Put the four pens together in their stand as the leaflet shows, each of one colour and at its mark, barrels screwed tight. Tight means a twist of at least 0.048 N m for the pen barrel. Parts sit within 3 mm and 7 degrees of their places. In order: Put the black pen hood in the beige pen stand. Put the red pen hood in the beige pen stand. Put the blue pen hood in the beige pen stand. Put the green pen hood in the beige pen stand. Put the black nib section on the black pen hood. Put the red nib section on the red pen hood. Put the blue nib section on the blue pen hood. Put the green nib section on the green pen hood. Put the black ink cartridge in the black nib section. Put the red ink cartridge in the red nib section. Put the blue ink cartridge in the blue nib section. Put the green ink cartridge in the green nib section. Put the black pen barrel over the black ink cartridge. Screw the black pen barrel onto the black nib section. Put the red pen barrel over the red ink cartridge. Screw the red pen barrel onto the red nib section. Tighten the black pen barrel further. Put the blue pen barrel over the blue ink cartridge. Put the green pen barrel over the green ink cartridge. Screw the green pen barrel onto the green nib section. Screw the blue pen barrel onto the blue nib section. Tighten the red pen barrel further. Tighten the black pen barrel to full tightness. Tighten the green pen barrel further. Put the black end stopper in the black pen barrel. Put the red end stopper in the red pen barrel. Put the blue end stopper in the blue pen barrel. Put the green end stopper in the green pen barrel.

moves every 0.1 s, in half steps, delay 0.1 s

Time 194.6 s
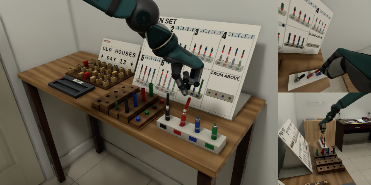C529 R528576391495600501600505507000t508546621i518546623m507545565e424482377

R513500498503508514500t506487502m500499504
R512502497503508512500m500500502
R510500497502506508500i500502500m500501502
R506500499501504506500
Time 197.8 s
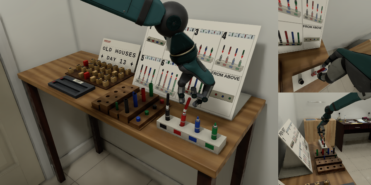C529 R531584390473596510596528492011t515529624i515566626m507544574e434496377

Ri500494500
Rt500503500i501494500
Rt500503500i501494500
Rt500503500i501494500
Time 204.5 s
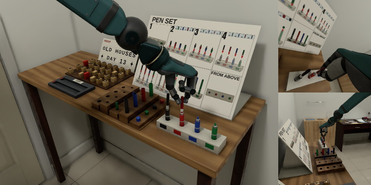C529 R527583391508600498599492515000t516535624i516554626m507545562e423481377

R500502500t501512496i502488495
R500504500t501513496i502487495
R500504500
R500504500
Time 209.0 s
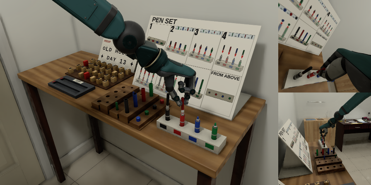C529 R527584391513599492597489523000t515536624i516554626m507545562e423482378

hold
R500510500
hold
hold
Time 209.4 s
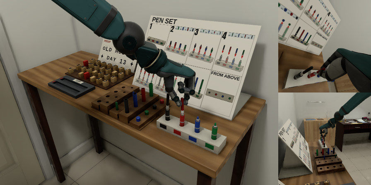C529 R527585391513599492597489523000t515536624i516554626m507545562e423482378

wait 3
R499504498
hold
R499502498
Rt502509497i502490496
R499502498t501503499i501497499
Rt500499500i500501500
Rt499497500i499503500
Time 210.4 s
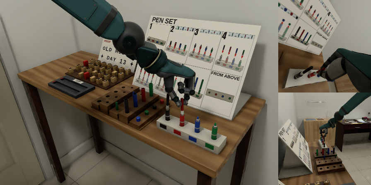C529 R526585391513599492597489523000t516536624i517554626m507545562e423482378

R500502500t500495500i499505500
Rt500491500i499512499m500499505
Rt500494500i499509499m500499504
Rt500498500m500499507
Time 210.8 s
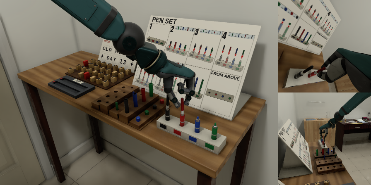C529 R526585391513599492597489523007t515530624i516560625m507544564e423482377

Ri500501500m500500504
Ri500500501
Rm499500502
Rm499500502
Rm500500502
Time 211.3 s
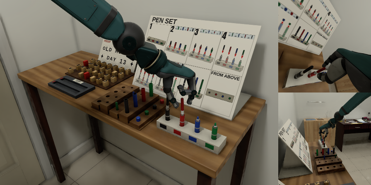C529 R526585391513599492597489523012t515528624i515566626m506543570e423482377

Rm500500502
Rm500500502
R500498500m500500502
R500492500m500500502
R500486500
R499482498
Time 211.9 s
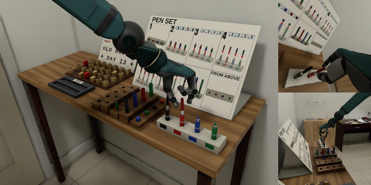C529 R526584391513599492597489523011t515528624i515566626m506543574e423481377

R499480498
R500476500
R499472503
R489472514
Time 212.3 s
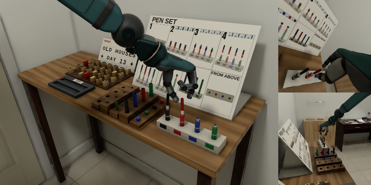C529 R526580391513599492597489523011t515528624i515566626m506543574e421480377

R476476529503498501500
R465486546503494501500
R456494557503492501500
R446502567504490503500
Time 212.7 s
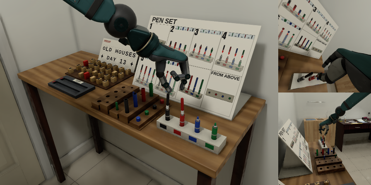C529 R520576399513599494596489526011t515528624i515566626m506543574e415475380

R440502574504490503500
R438500579504488503500
R439500581504488503500
R437500582504488503500
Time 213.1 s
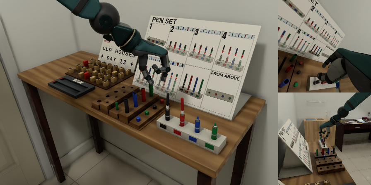C529 R507576414512599498594490533011t515528624i515566626m506543574e409471384

R435502581504488503500
R436510578504488503500
R442522573504488503500
R458542556504492503500
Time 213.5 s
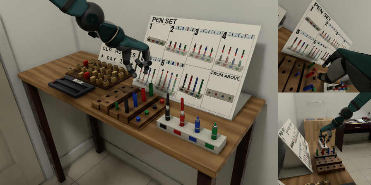C529 R494578430510599501590490542011t515528624i515566626m506543574e404469389

R474558537504496503500
R485560523
R490552512504500503500
R494540505
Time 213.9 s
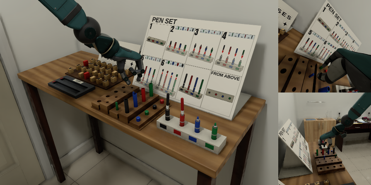C529 R490588435509600503590491543011t515528624i515566626m506543574e408472392

R496532502
R498522501
R498516501500500500500
R500510500
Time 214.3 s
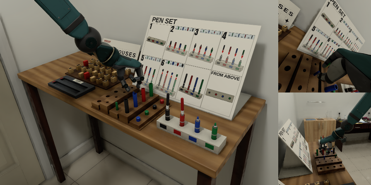C529 R490594435508600504590491543011t515528624i515566626m506543574e411475394

R500508500
hold
R500502500
hold
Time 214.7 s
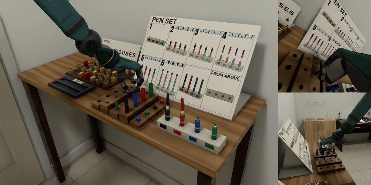C529 R490596435508600504590491543011t515528624i515566626m506543574e412476395

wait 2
R500504500t500501500i500496499
R500510500t500505499i501493498m500500498
R500514500t500501500i500497499m500501500
R500516500t500504499i500496499m500500499
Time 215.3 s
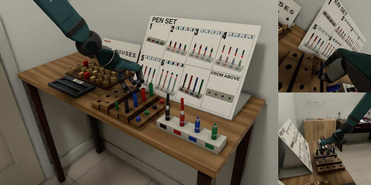C529 R490597435508600504590491543007t515531624i516561624m506543573e413477395

R500516500t501507498i501493498m500500497
R503516501t501509498i502492498
R502514499t500497501i500504501m500500502
R500514500t499499501i499502501m500500502
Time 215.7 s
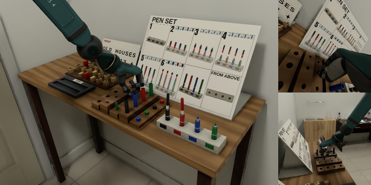C529 R490600435508600504590491543000t516535623i517557623m506543571e415479396

Rt500504499i500497499m500500498
R500502500t500497501i499504501m500500501
hold
Rt500500501i500502501
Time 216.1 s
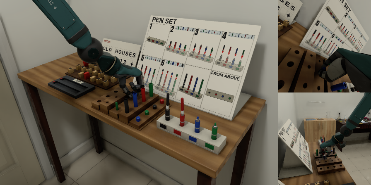C529 R490602435508600504590491543002t516534623i516559624m507543572e416479396

Rt500506499i501494499m500500498
Rt500504500i500497500m500500501
Rt500503501i500498501m500500501
Rt500499500i500502500
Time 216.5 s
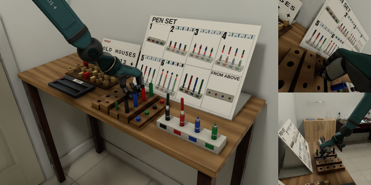C529 R490602435508600504590491543000t516536624i516558625m507543573e416479396

Rt500503499i500497499m500500499
Rt500508497i501492497m500500497
Rt500511497i501490497
Rt501510497m500500497
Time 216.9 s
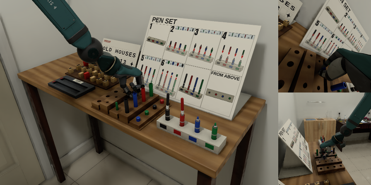C529 R490602435508600504590491543000t515537623i516556624m507543572e416479396

Rm500500497
Rm500500497
Rm500500497
Rm500500497
R500496500
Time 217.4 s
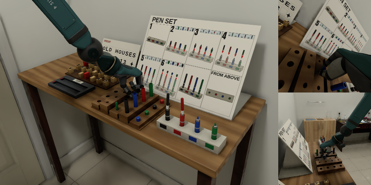C529 R490601435508600504590491543000t515538624i516556625m507544568e416479396

R502490499m500500497
R500486500
R500482500
R498478501m500501498
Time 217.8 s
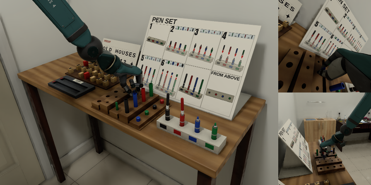C529 R490600435508600504590491543000t516538624i516556625m507544565e415478396

R500470500
R500458500
R502448499
R503436496500502500500
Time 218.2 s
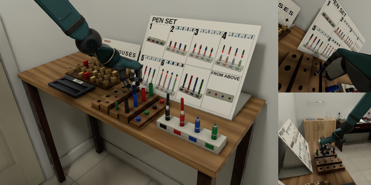C529 R490594435508600504590491543000t516538624i516556625m507545563e411475394

R506424490
R516416479500504500500
R530416465500508500500
R546436449500512500500
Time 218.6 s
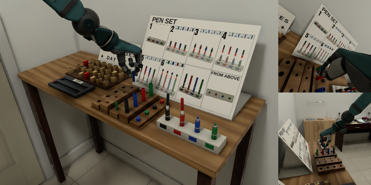C529 R492579433509600504591491541000t516538624i516556625m507545563e404469390

R562468434500516500500
R571492421500518500500
R572502416500520500500
R570500415500518500500
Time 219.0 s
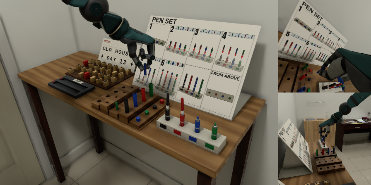C529 R503570421509600503595491531000t516538624i516556625m507545563e405468385

R567500414499518498500
R566500412499516498500
R568500411499516498500
R568498416499516498500
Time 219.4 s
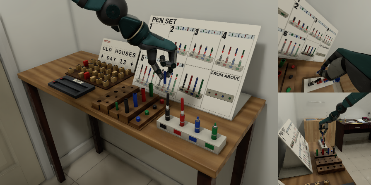C529 R517570404509600502598491519000t516538624i516556625m507545563e412472381

R567500423500514500500
R558508432500512500500
R548522443499510498500
R534534459
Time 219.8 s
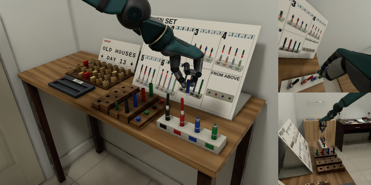C529 R531571389509600501599491509000t516538624i516556625m507545563e421479376

R517540476499504498500
R506538490
R502528495
R501518497
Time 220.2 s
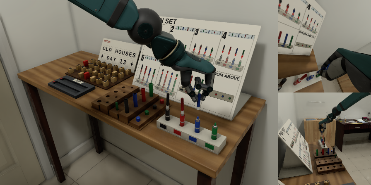C529 R536578383509600500599491505000t516538624i516556625m507545563e426484374

R499510498
R498508501
R498506501
R500506500
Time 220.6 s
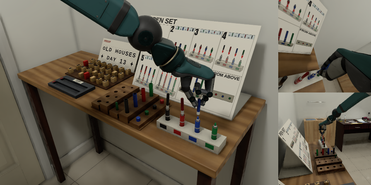C529 R536581383510600500599490505000t516538624i516556625m507545563e427486374

hold
hold
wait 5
R499500498501500497500
R499502498501502497500
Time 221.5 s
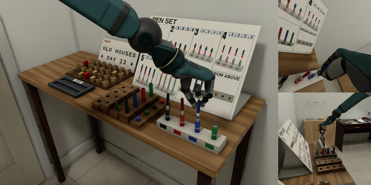C529 R536582383510600500599490505000t516538624i516556625m507545563e427486374

R497502499503502496500
R497502499504502494500
R500502500504502494500
R500502500502502495500
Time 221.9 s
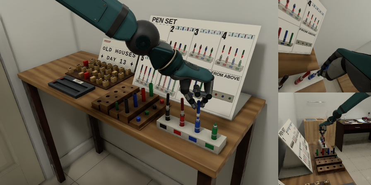C529 R535582383514599502599486503000t516538624i516556625m507545563e427485374

hold
hold
hold
hold
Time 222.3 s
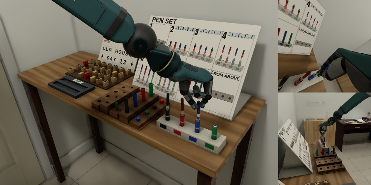C529 R535583383515599502599485503000t516538624i516556625m507545563e427485374

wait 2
R499502498
R499504498
R500504500
R500504500
R500504500
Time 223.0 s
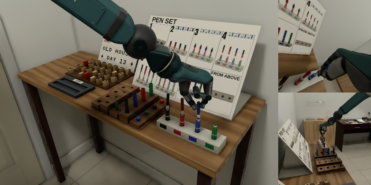C529 R535583383515599502599485503000t516538623i516556625m507545563e427485374

R500506500
R500506500
R500506500
R500506500
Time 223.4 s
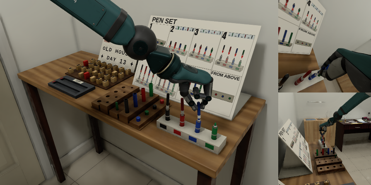C529 R535584383515599502599485503000t516538623i516556625m507545563e427486374

R500508500
R500500500
hold
hold
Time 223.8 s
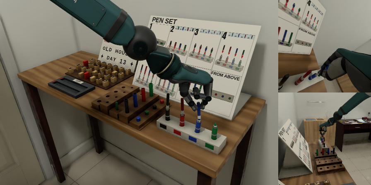C529 R535584383515599502599485503000t516538623i516556625m507545563e427486374

hold
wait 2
R500500500503502501500
hold
R502500499504504503500
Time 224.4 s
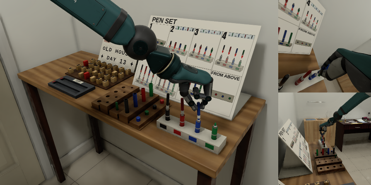C529 R535584383515599503599485502000t516538623i516556625m507545563e427486374

R502500499506506504500
R502500499506508504500
R499500498506508504500
R499500498506508504500
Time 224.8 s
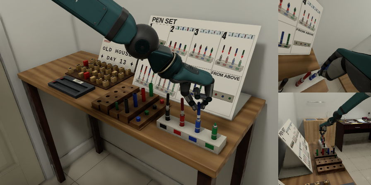C529 R535584383512599507599488496000t516538623i516556625m507545563e427486374

R499500498506508504500
R502500499505506502500
R502500499503504501500
hold
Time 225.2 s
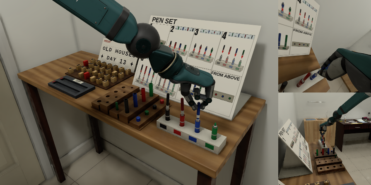C529 R536584383511599510599490492000t516538623i516556625m507545563e427486373

hold
Ri501491497
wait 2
Ri502490496
R499502503t502510497i502489496
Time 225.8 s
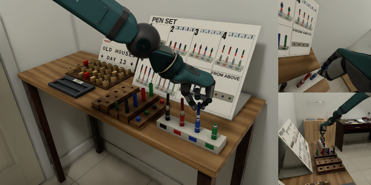C529 R536584383511599510599490491000t516538623i516556625m507545563e427486373

hold
R498504501
hold
R500504500
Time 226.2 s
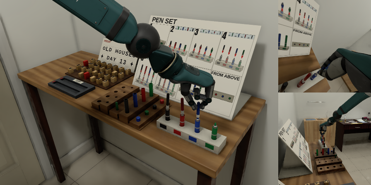C529 R535584383511599510599490492000t516538624i516556624m507545563e427486374

R501506502
hold
R500506500
R499508498
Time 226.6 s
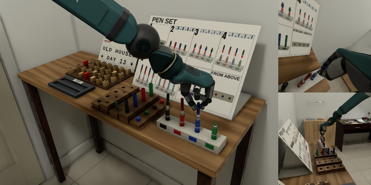C529 R535584383511599510599490492000t516538624i516556624m507545563e428486374

R499510498
hold
R500510500
hold
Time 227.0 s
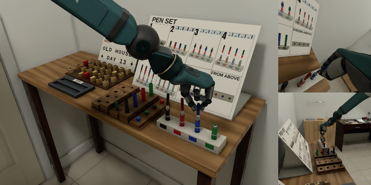C529 R535584383511599510599489491000t516538624i516556624m507545563e428486373

R500510500
R500500500
hold
hold
hold
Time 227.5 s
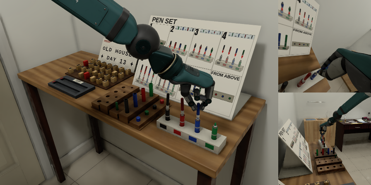C529 R535584383511599510599490491000t516538624i516556624m507545563e428486373

hold
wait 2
R501502502498498501500
R501502502496494500500
R501502502494492501500
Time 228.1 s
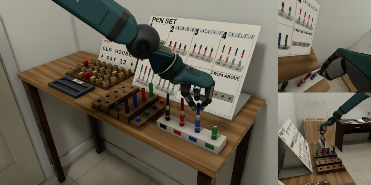C529 R535584383511599509599490493000t516538624i516556624m507545563e428486374

R498502501492490502500
R500502500490490503500
R501500502491490500500
R501500502491490500500
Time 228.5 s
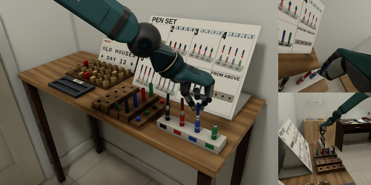C529 R535584383509599504600490500000t516538624i516556624m507545563e428487374

R501500502492490502500
R500500500492490502500t500510496
R500500500494494501500
R501500502497496499500
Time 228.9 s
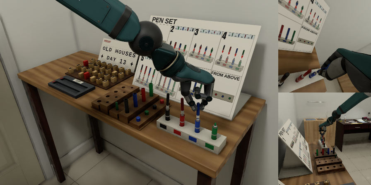C529 R535584383509600498599491508000t516538624i516556624m507545563e428487374

hold
hold
hold
hold
hold
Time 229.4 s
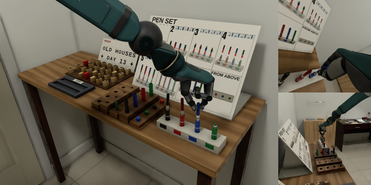C529 R536584383509600498599491508000t516538623i516556624m507545563e428487374

R500502500
hold
R500504500
hold
R499504498
R499506498
hold
R500508500
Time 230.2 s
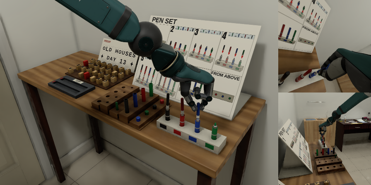C529 R535584383510600498599491508000t516538623i516556624m507545563e428487374

hold
R500508500
R500510500
hold
